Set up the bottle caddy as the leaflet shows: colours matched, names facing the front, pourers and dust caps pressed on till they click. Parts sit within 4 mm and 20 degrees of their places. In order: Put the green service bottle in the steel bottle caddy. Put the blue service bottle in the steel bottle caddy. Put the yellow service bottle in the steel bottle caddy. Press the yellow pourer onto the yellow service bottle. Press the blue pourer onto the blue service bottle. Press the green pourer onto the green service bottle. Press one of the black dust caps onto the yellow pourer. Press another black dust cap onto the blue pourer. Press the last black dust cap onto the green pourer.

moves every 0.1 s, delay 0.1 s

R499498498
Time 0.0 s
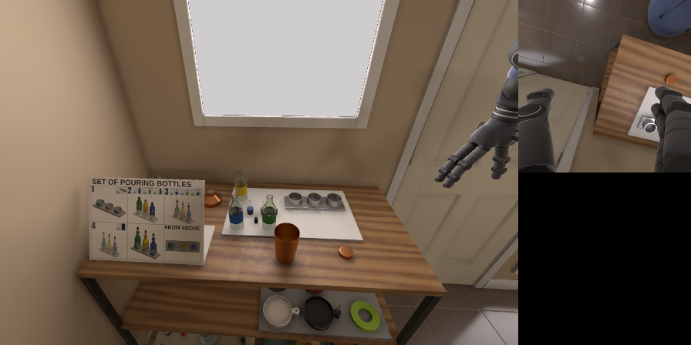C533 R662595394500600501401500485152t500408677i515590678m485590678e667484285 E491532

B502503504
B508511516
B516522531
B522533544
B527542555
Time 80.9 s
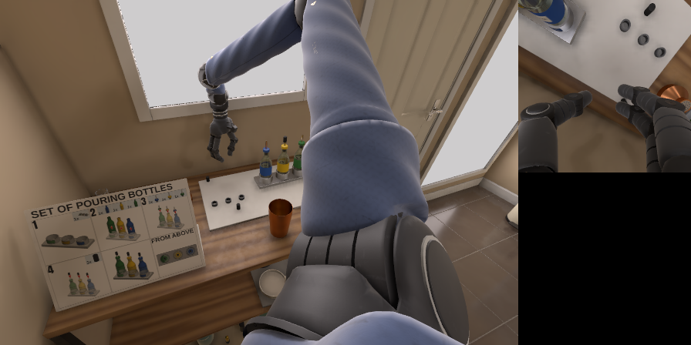C537 R460638469501600495433497425038t500469676i515530678m485529678e537500406 E443536

R461534496503501501500
R464532496
R468528497502501502500
R475522498502501502500
R487511499502500501500
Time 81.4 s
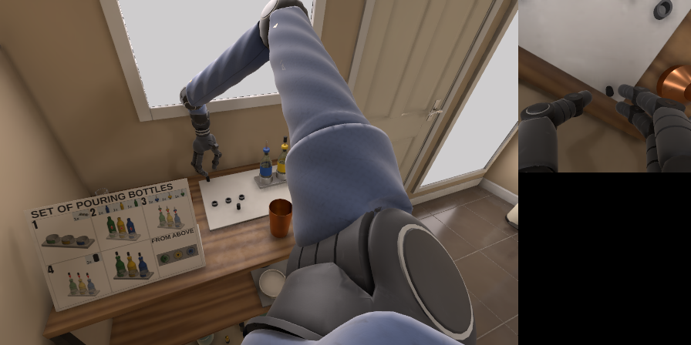C537 R441656468500600498432499427038t500469676i515530678m485529678e518510409 E443536

hold
R500497499
hold
R500499499t500503501i500495500m500495500
R499505499t500504501
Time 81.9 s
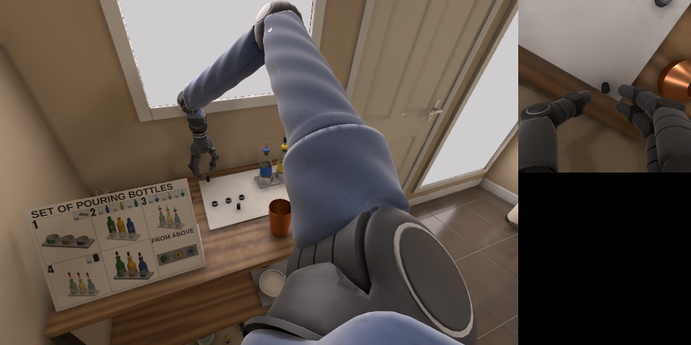C537 R438658468500600500432499426038t500469676i515530678m485529678e515512410 E443536

R499512499t500504500i500494500m500494500
R500514499t500506500i500494500m500494500
R501511499t500506500i500494500m500495500
R500506499501501501500i500494500m500494500
R500503498t500506500i500494500m500494500
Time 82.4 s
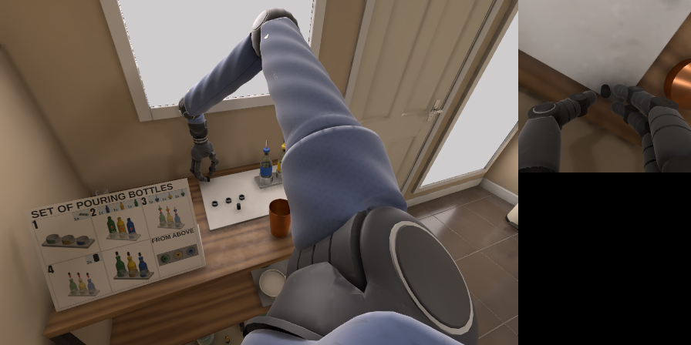C537 R438665468500600500432500427022t500477677i515521678m485521678e513516410 E443536

R501500498t500506500i500494500m500494500
Rt500506500i500494500m500494500
Rt500506500i500494500m500494500
Rt500501500i500499500m500494500
Ri500499499m500494500
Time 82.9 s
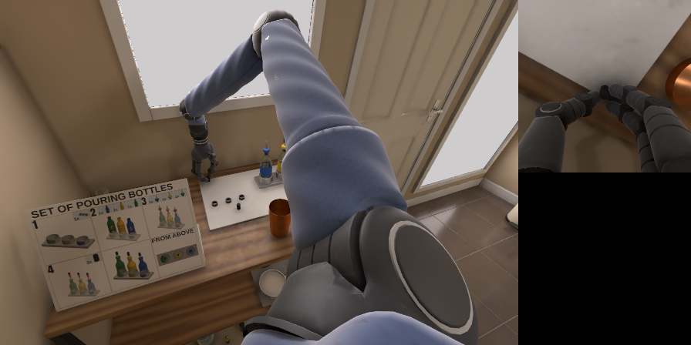C537 R438666468499600500432499427008t500484677i515515679m485512678e513516411 E443536

Rt500506498i500494498m500497499
Rt500514494i500487495m500492496
Rt500522490i500482493m500488493
R500494498t500522489i500479491m500487493
R500489498t500519491i500477491
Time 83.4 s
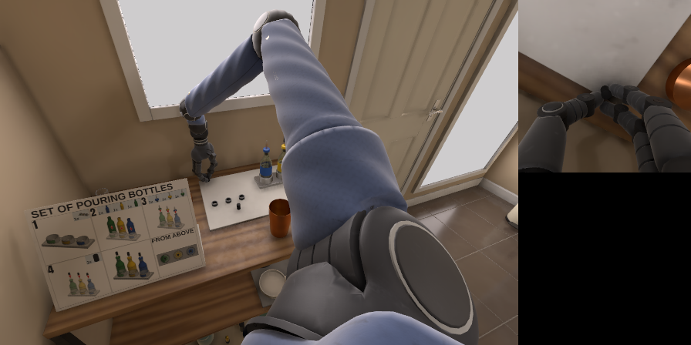C537 R438666468499600500432499427000t500488675i515516679m485502674e513516411 E443536

R501483499i500476489m500494497
R502477499t500512495i500479492m500498500
R508471498499500500500t500507498i500484494m500502502
R517468497t500505498i500485494m500503501
R525465498499502500500t500508497i500484494m500501500
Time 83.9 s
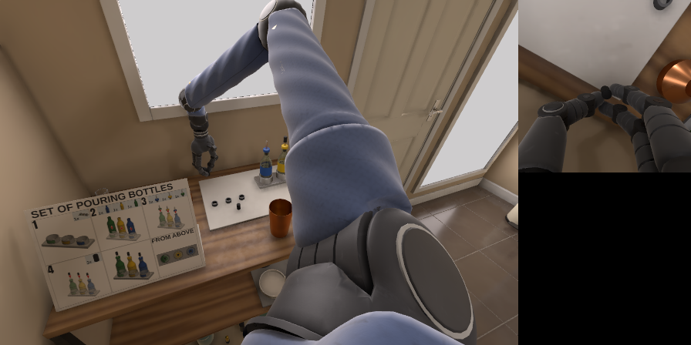C537 R441655468499600500432499427000t500487676i515516680m485502675e517511410 E443536

R531463498498502500500t500511495i500483493m500499499
R536462498497502500500t500513494i500481492m500497498
R540461498497503500500t500515493i500480491m500495498
R542461498497504500500t500516492i500478490m500494497
R543462498497504499500t500518491i500476489m500493497
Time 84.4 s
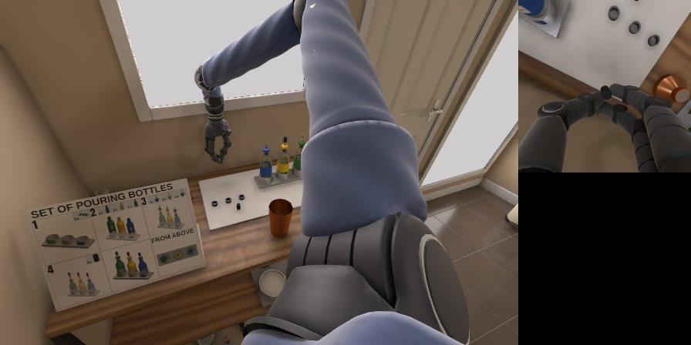C537 R458636468497600496429495430000t500488676i515516679m485501674e537501406 E443536

R545464498497503499500m500494497
R546465499497503499500
R547466499497504500500
R547467499497504500500
R547469499497503499500
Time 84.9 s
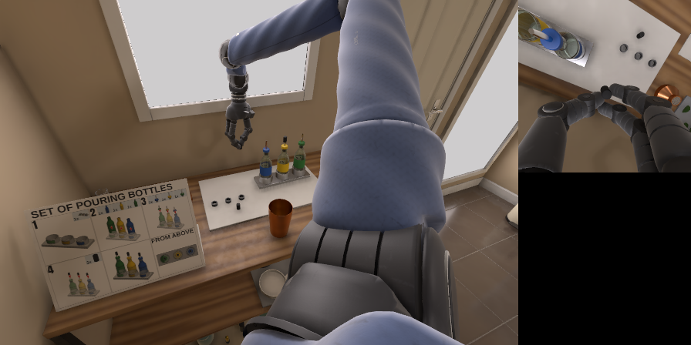C537 R482618468495600492424491435000t500488675i515516679m485500673e560496400 E443536

R544472498497503499500
R541477498497503499500
R538482499497502499500e513493491
R532487499498502499500e504487491
R525492498498502500500e501490494
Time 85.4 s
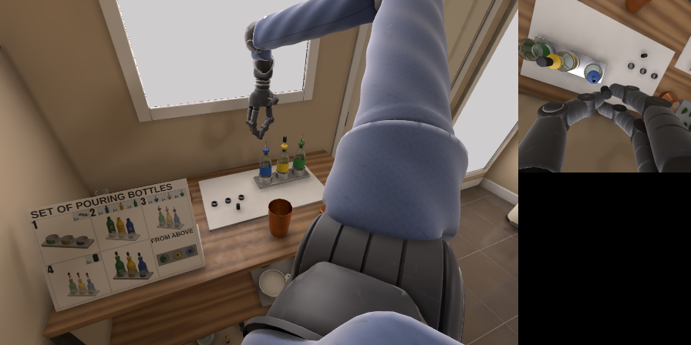C537 R504607468494599488421488440000t500488675i515516679m485500673e576492393 E443536

R514499497t500515493m500496498e499499500
R505504498500500499500t500509496i500481492m500501500e496505505
R501504499t500505499i500484494m500504502
Rt500506498
R500498498m500502501
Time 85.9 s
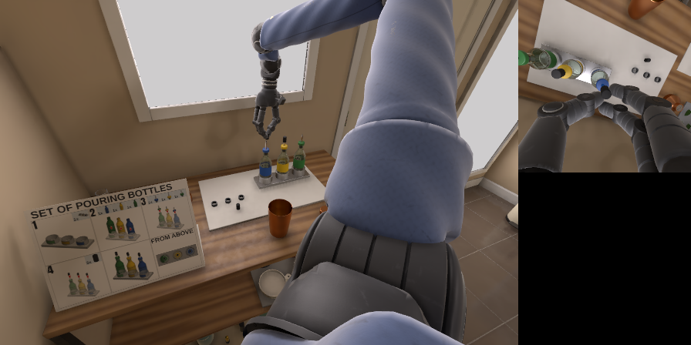C537 R509608468495599487420488441000t500487676i515516679m485502674e578490391 E443536

Ri500485494
hold
hold
R499499499
R498500499
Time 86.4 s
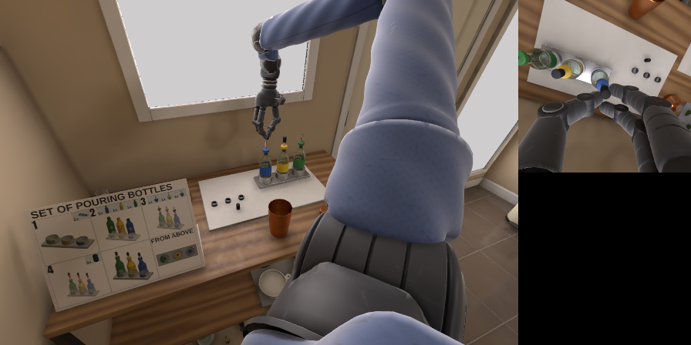C537 R509608468495599487420488441000t500486677i515515679m485503675e578490391 E443536

R497501499
R498502499
R499502499
R500502498
R501503498
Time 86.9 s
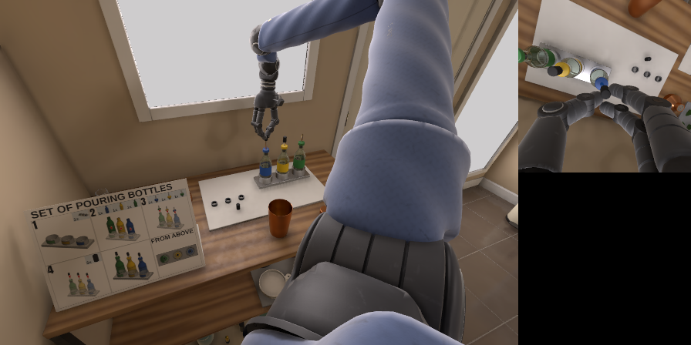C537 R508609468495599487420488441000t500486677i515515679m485503675e577491392 E443536

R501504498
R500504498
R500504498
R500504497
R501504497
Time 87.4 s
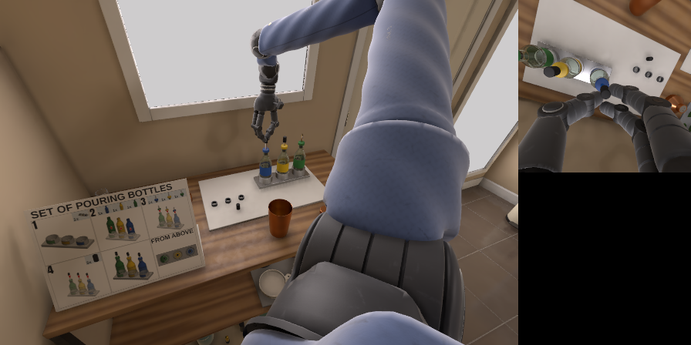C537 R508612468495599487420488441000t500486677i515515679m485503675e577493393 E443536

R501503498
R500503498
R500504498
R500505498
R500505498
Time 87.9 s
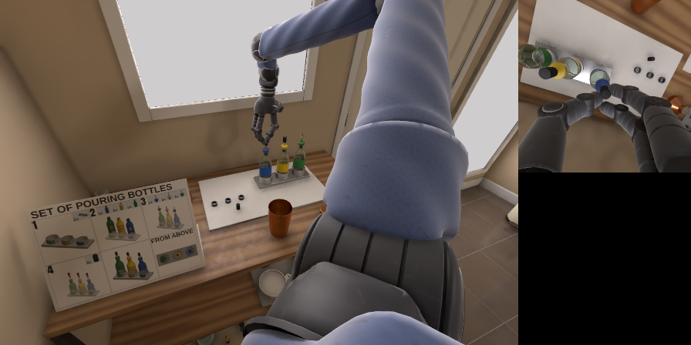C537 R508615468495599487420488441000t500487676i515515679m485503675e577494394 E443536

R501506498t500509496i500483493m500498499
R501498498t500512495i500481492m500496498
Rt500513495
hold
hold
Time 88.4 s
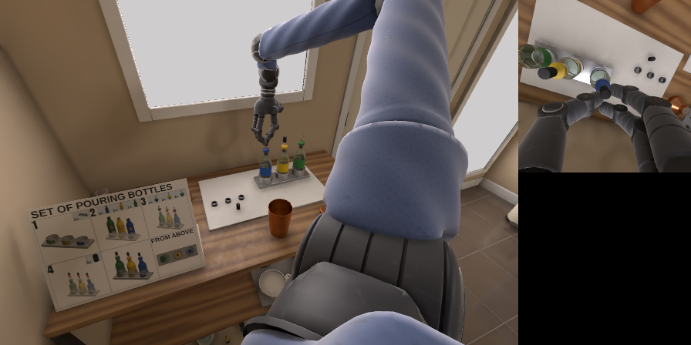C537 R508615468495599487420488441000t500487676i515515679m485501674e577495394 E443536

hold
hold
R500496498t500508497i500484493m500501501
R500494498t500507498i500485494m500502501
R500494498t500507497
hold
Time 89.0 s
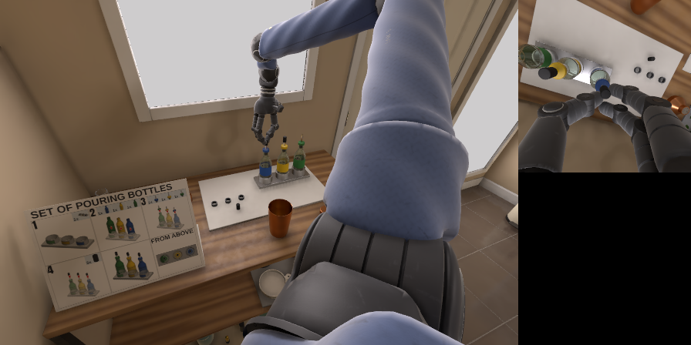C537 R508615468495599487420488441000t500486677i515515679m485502675e577494394 E443536

hold
hold
R501497499t500510496i500484493m500499499
R501498499t500505498i500492497m500499500
R500501498t500499500i500499500m500500501
